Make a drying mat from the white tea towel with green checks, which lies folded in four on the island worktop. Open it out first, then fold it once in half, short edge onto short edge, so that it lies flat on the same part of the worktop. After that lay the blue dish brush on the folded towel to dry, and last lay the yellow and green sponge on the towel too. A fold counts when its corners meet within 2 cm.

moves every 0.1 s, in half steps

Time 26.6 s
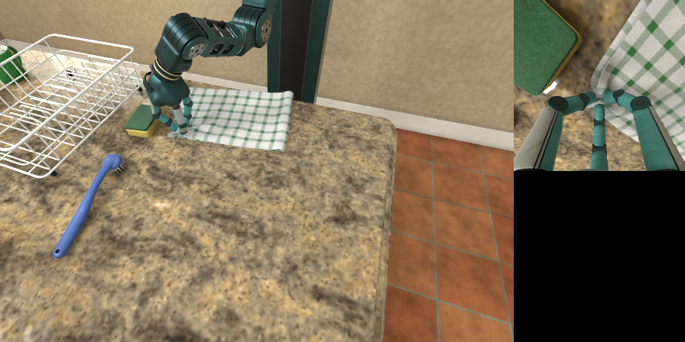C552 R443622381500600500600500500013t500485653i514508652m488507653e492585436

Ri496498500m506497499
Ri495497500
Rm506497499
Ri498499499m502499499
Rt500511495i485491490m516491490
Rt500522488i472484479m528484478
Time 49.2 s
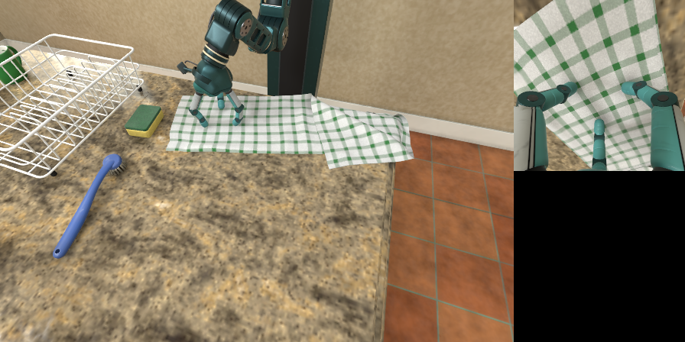C552 R468623392501600500585499553078t500453652i541523652m459524652e505598453

R472506501m502499500
Rt500499500
hold
hold
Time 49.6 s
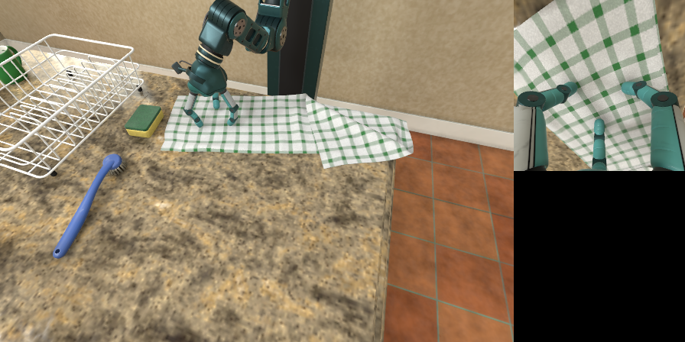C552 R465623392500600500585500553078t500453652i541523652m459524652e504598453

Rt500499500i501501501
Rt500499500m502499501
hold
Rt500501500i499500500
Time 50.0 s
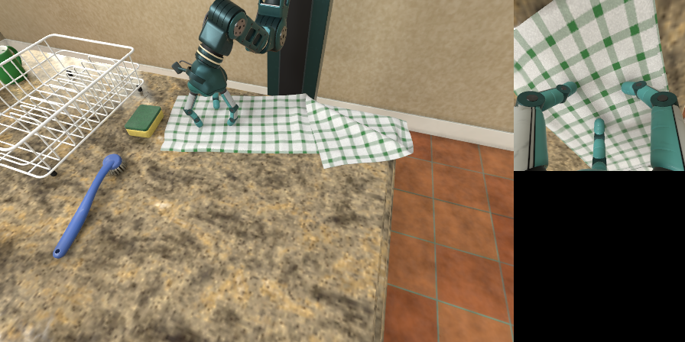C552 R465623392500600500585499553078t500452652i541523653m459524653e504598453

R504490498t500505500i496497500m505497500
R511470494t500506500i495497500m506497500
R526446483499496501500t500510500i490495500m509495500
R544432476499494501500t500503500i498499499m502499499
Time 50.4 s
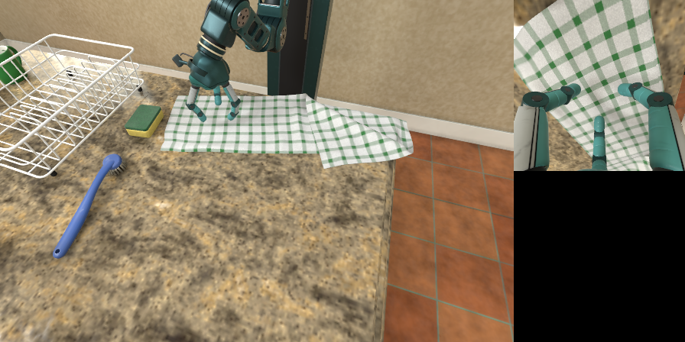C552 R469615390500600500584500554062t500461653i534520653m466520653e504597450

R565442465500492500500t500510498i487492496m513492496
R583466457500492500500t500503500i497498500m503498500
R592488451501490499500t500504501i497498501m503498501
R593496450501490499500t500503501i499500502m501500502
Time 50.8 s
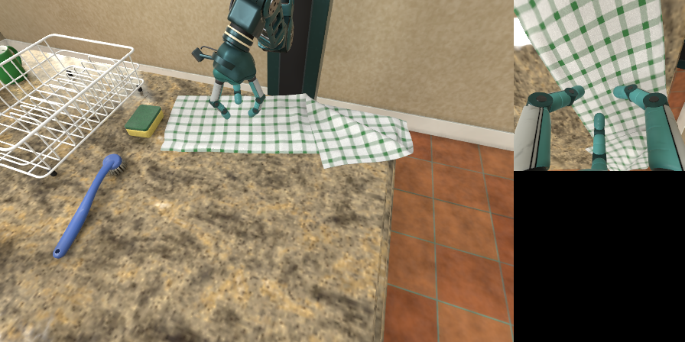C552 R485609381500600500581500559052t500465653i529517652m471517652e509593442

R593498450500490500500t500509498i489494497m511494497
R593498450500488500500t500501500i499500500m501499500
R592498451500486500500t500500501i501500500m499500500
R592498451499486499500t500498501
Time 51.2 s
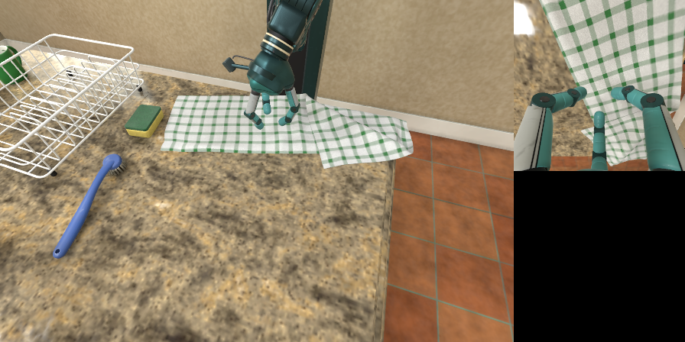C552 R504609371499600500575500566045t500469653i526515652m474515652e517590436

R592498451499486499500
R593498450499484499500
R592498451500482500500
R589498454500482500500
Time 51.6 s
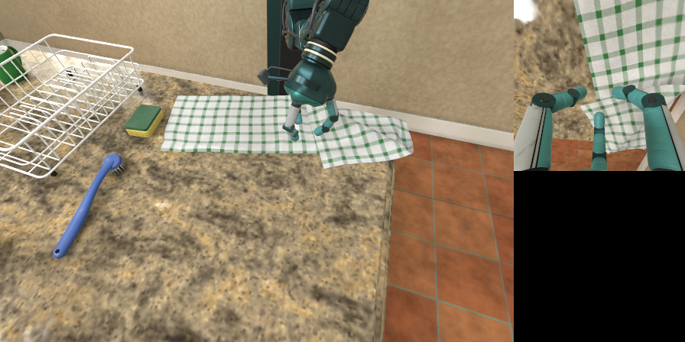C552 R523608361499600501567500574046t500469653i527516652m473516652e526586430

R575498460499486499500
R557498468499488499500
R533500482
hold
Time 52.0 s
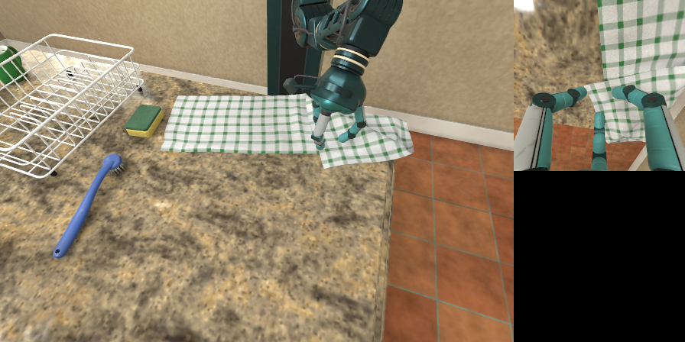C552 R534608355499600500562500579046t500469653i527516652m473516652e531581426

hold
hold
hold
hold
R506508503500510500500
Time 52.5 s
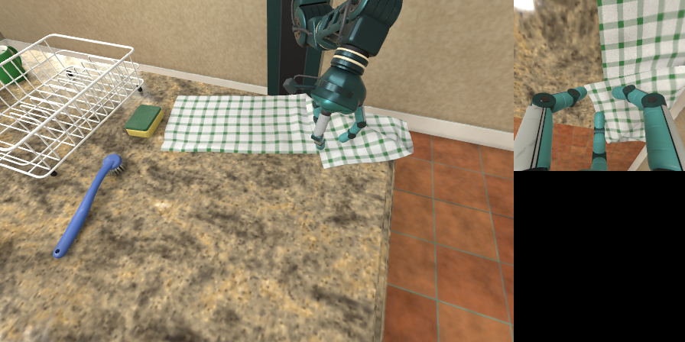C552 R533608355500600500562500578046t500469653i527516652m473516652e531581426

R510516504500520500500
R510512504500516500500
R504504501
hold
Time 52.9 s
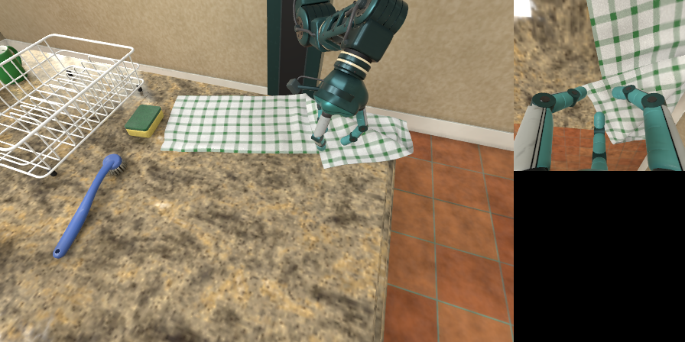C552 R535610356500600500569500572046t500469653i527516652m473516652e533581426

R500502500500502500500
R507510504500514500500
R516520506500526500500
R520526508500532500500
